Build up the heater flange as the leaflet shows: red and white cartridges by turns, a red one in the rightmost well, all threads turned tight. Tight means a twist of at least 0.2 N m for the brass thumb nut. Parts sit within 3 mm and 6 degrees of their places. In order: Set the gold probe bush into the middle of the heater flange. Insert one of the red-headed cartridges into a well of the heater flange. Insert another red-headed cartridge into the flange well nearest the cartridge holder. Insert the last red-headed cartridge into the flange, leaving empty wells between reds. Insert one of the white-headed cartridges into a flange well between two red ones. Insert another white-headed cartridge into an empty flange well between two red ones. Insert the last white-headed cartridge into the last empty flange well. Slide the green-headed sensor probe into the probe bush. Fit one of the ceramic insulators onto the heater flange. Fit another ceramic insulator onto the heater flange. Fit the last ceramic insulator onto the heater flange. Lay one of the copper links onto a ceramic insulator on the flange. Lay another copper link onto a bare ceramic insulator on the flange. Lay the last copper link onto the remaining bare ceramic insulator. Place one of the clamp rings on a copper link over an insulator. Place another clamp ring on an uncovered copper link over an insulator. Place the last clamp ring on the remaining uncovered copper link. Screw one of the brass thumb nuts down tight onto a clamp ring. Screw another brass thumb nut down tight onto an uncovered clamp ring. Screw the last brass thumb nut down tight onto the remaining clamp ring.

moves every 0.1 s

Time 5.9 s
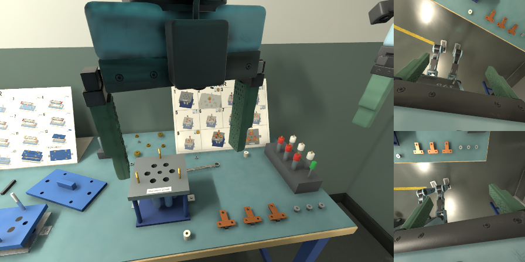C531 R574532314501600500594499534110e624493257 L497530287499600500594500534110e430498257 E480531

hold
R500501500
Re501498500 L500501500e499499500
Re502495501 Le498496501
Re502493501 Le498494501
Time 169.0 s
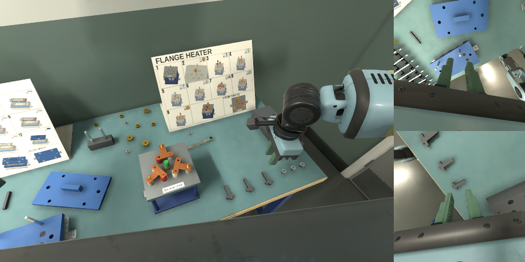C550 R559621323500600499499501600024e624543291 L392592291500600500591500458025e355539224 E493550

R554525511500513500500e523506473
R543531509501510499500e514511482
R526535505501508499500e504511494
R511528502500505499500
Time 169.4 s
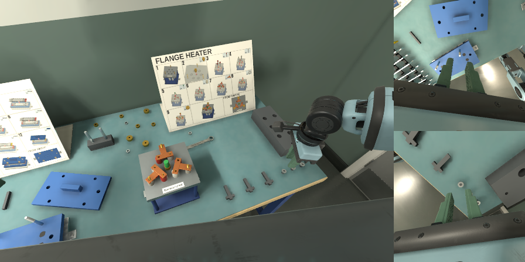C550 R577634327500600500516500599024e630546283 L392592291500600500591500458025e355539224 E493550

R503512501
hold
hold
hold
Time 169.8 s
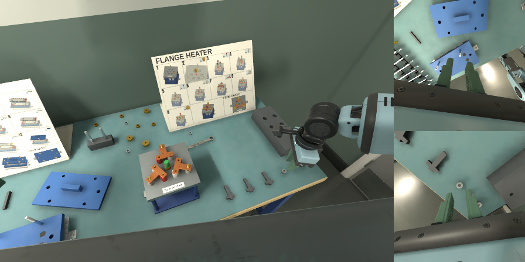C550 R578637327501600500518500598024e630547284 L392592291500600500591500458025e355539224 E493550

R499511501501500501508
R498522501
R499525500
R500523500
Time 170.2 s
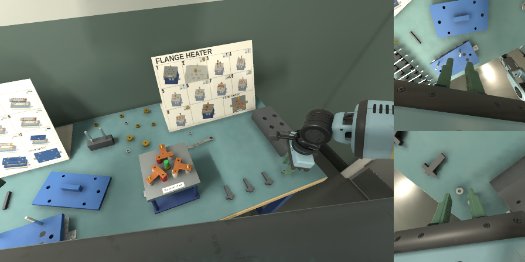C550 R577644327500600500518500598032e628550285 L392592291500600500591500458025e355539224 E493550

R500517500
R500510500
R500504500
hold
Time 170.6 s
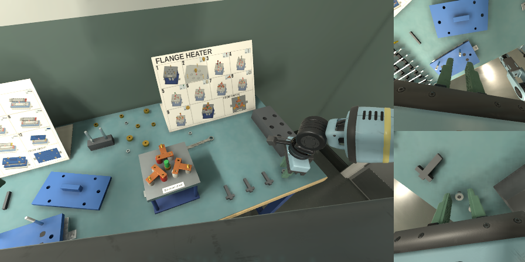C550 R577649328500600500518500598032e627553287 L392592291500600500591500458025e355539224 E493550

hold
R500500500
R500500500500500500468
hold
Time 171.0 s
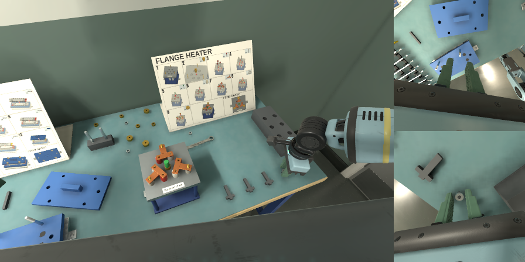C550 R577650327500600500518500598016e627553287 L392592291500600500591500458025e355539224 E493550

hold
hold
R500497500
R500482500
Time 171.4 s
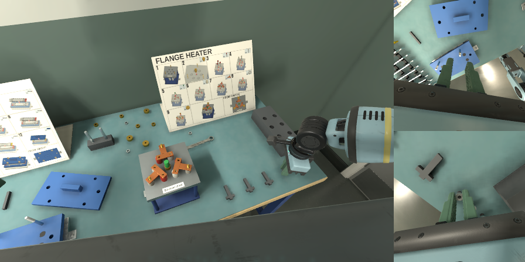C550 R577649327500600500518500598014e627553286 L392592291500600500591500458025e355539224 E493550

R499465500500501500500
R492452500500504500500e506480495
R481446501499509500500
R465454502499513500500
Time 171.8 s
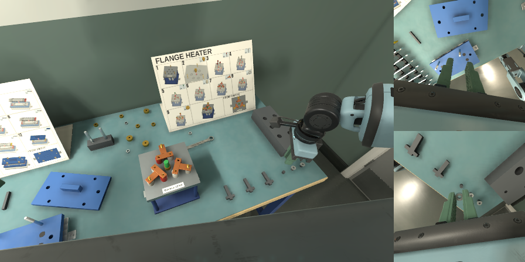C550 R574630327500600501524500597014e630545284 L392592291500600500591500458025e355539224 E493550

R450467502500514500500
R441479502500516500500e466492536
R438487502500518500500e459494538
R436490502500520500500e455496536
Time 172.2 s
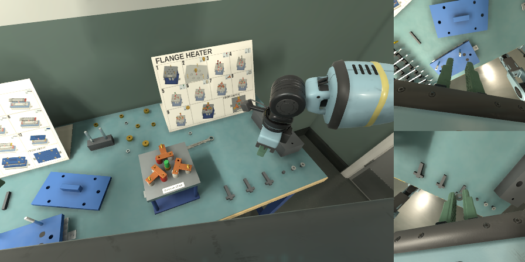C550 R546618328501600500550500586014e616541298 L392592291500600500591500458025e355539224 E493550

R436492501500520501500e451498533
R436492502500521501500e449498529
R437491502500521500500e446499525
R437490502501520500500e445498521
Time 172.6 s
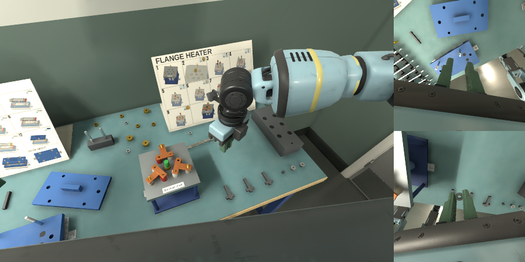C550 R518614329501600500574500567014e593541312 L392592291500600500591500458025e355539224 E493550

R436491502501519501500e443499517
R437491502500518501500e442500512
R438490502500517501500e442499507
R439492501501515501500e442500502
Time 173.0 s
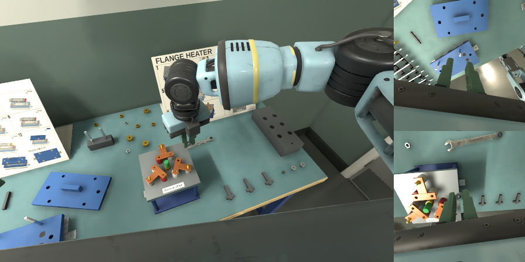C550 R490610330500600499590500544014e567540317 L392592291500600500591500458025e355539224 E493550

R444495501501512500500e445502498
R458497501501508500500e458502496
R473502500500505501500e473504497
R488502501
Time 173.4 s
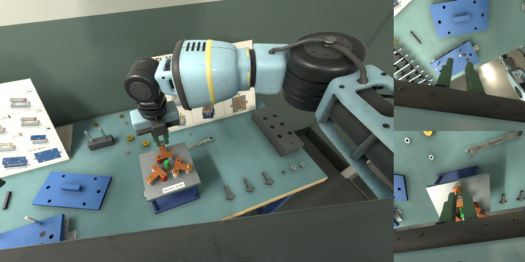C550 R475610330501600500594500534014e549541316 L392592291500600500591500458025e355539224 E493550

R497501501
hold
hold
R500501500
R499502500
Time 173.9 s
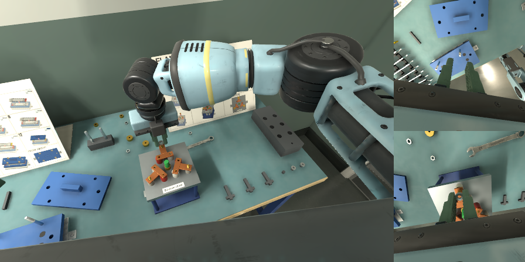C550 R474610330500600500594500534014e548542316 L392592291500600500591500458025e355539224 E493550

R499503500
R500503500
R501503500
R500503500
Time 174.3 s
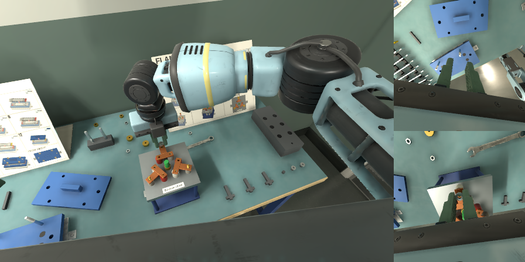C550 R474612330500600500594500534014e547542315 L392592291500600500591500458025e355539224 E493550

R500502500
R500502500
hold
hold
R500500500
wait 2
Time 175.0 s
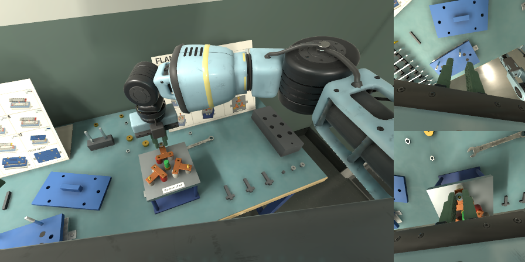C550 R473612330500600500594500534014e547543315 L392592291500600500591500458025e355539224 E493550

R500503500
R500506500
R500507500
R500505501
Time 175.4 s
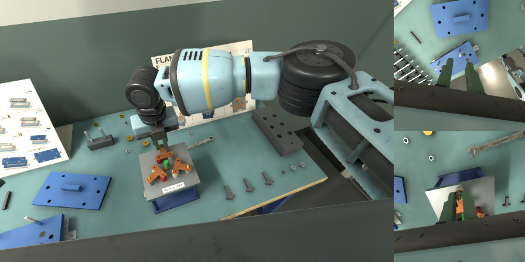C550 R473614330500600500594500534014e547544315 L392592291500600500591500458025e355539224 E493550

R500503500
hold
hold
R500502500499500499518
